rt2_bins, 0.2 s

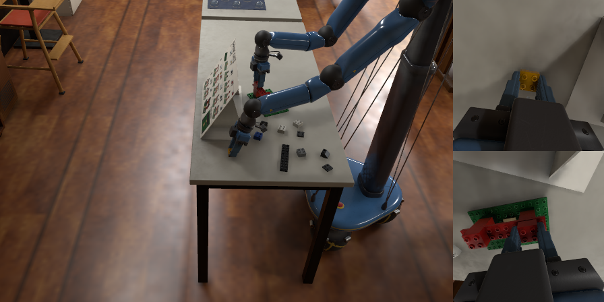R 558 -75 94, 0 0 -100, 39 -92 0, 30. L 688 325 22, 31 3 -95, 10 -100 0, 30. Base. Camera 777 1620 1203, -4 -74 -67, -100 2 4

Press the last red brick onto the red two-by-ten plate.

0 127 128 125 128 128 128 255 128 128 128 128 128 128 255 128 128 128
